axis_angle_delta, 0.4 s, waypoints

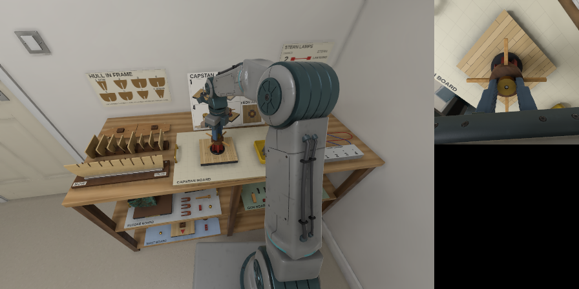R 554 144 124, 0 0 -100, 83 -56 0, 28. Camera 5 150 613, 71 -1 -71, -1 -100 0

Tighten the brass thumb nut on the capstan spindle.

position: 0.0 0.0 0.0; rotation: -0.01 0.01 -1.00 4.6; gripper: 3.8
